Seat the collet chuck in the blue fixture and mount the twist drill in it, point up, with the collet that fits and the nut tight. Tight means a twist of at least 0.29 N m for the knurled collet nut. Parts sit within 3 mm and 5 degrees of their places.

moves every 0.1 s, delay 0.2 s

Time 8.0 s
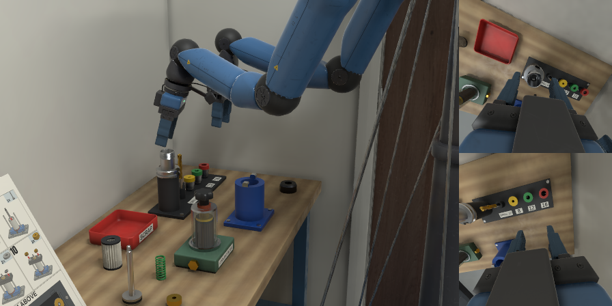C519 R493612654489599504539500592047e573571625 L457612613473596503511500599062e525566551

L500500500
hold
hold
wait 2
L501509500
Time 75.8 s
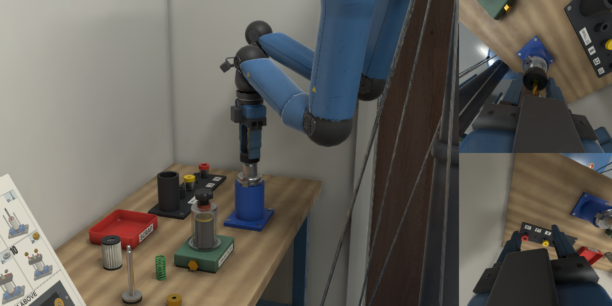C519 R517607655495600502515503401065e588575621 L512616598500600500468500595049e548576529

L500500500500550500500
L500500500500552500500
L500500500500552500500
L500500500500551500500
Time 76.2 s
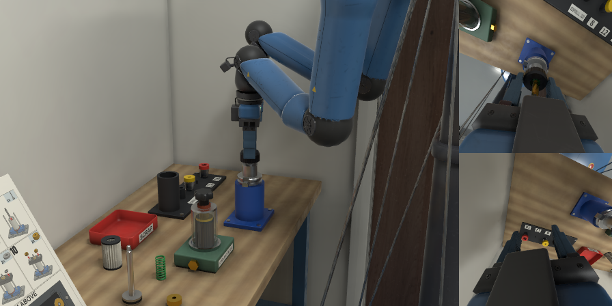C519 R517607655495600502515503401065e588575621 L512616598500600500529500596049e548576529

L501500500500551500500
L501500500500552500500
L501500500500552500500
L501500500500552500500
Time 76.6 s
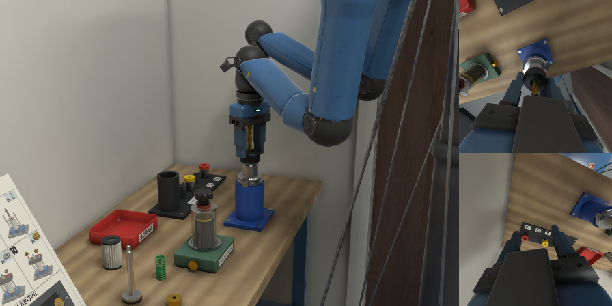C519 R517607655495600502515503401065e588575621 L512616598500600500588500547049e548576529

L501500500500551500500
L501500500500551500500
L501500500500552500500
L501500500500552500500
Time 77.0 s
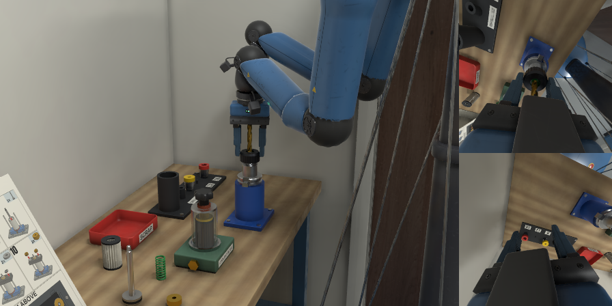C519 R517607655495600502515503401065e588575621 L512616598500600500595500470049e548576529

L501500500500552500500
L501500500500549500500
L501500500500536500500
L501500500500521500500
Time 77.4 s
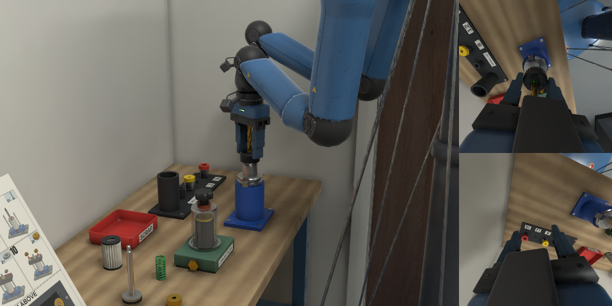C519 R517607655495600502515503401065e588575621 L512616598500600500546500411049e548576529

L501500500500514500500
L501500500500513500500
L501500500500514500500
L501500500500514500500
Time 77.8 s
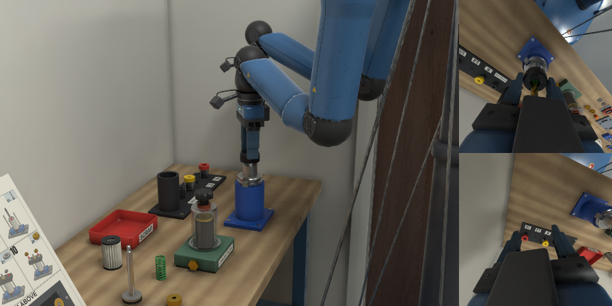C519 R517607655495600502515503401065e588575621 L512616598500600500514500401049e548576529

L501500500500515500500
L501500500500514500500
L501500499500511500500
L501500499500508500500
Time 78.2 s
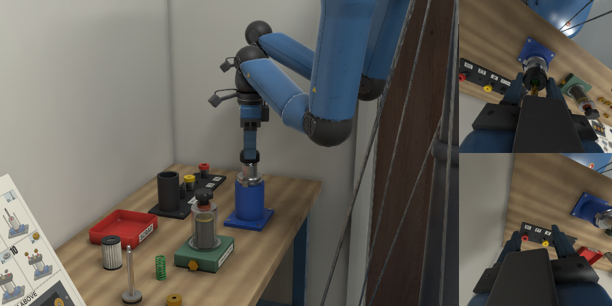C519 R517607655495600502515503401065e588575621 L512616598500600500494500400049e548576529

L500500500500499500500
hold
hold
hold
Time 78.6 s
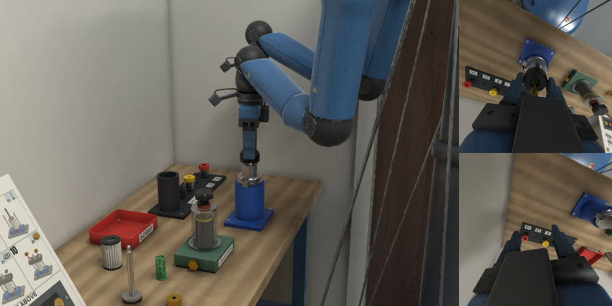C519 R517607655495600502515503401065e588575621 L512616598500600500489500401049e548576529

hold
L500499500500500500526
hold
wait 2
L500499500
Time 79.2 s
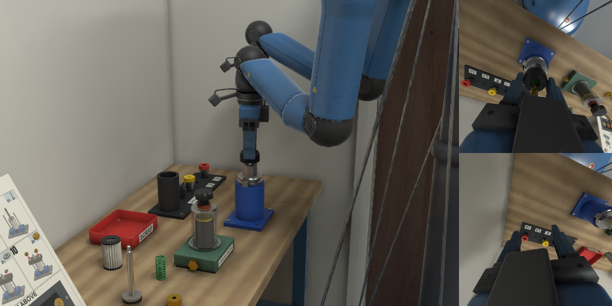C519 R517607655495600502515503401065e588575621 L512616598500600500490500401061e548576529

L500498500500499500500
L500491500500498500500
L500483500501496501500
L500472501506492503500
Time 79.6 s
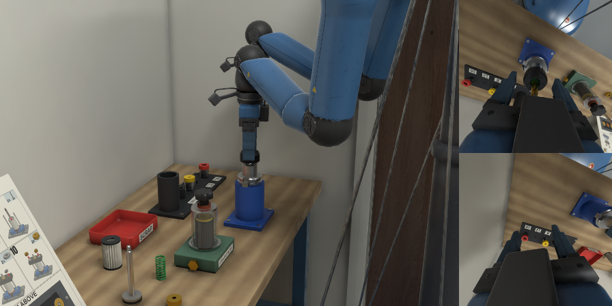C519 R517607655495600502515503401065e588575621 L512615598500600500491500400075e548576529

L499463502511490505500
L498458502514490506500
L498459502514490506500
L497467498512490504500
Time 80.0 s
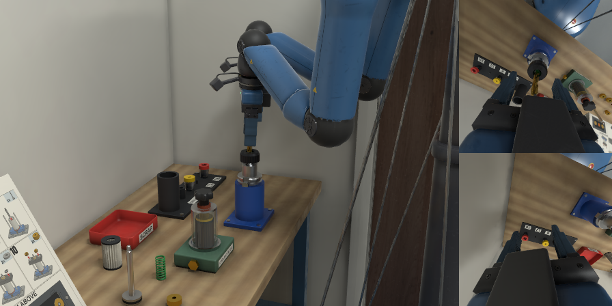C519 R517607655495600502515503401065e588575621 L512602599494599512502512401075e549577527

L495475491509490503500
L491483479506491502500
L487488468503491502500
L486493465501491502500
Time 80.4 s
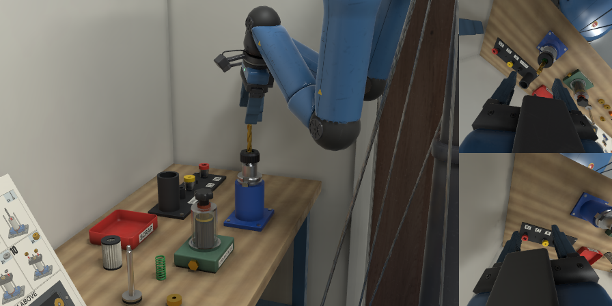C519 R517607655495600502515503401065e588575621 L510588596485595526516529406075e552577522

L488497467500492502500
L491499474500494501500
L494499484499496501500
L497499493
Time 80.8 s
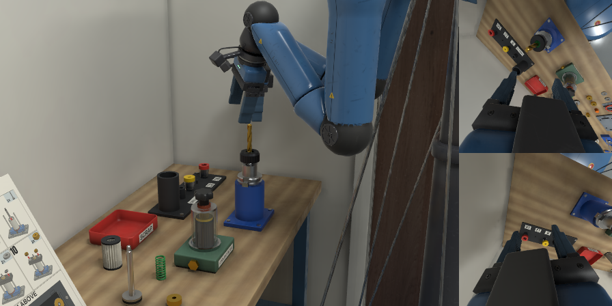C519 R517607655495600502515503401065e588575621 L504586581479594526527531409075e556577515

L499500498
L499500500500500500500
L500500500
hold
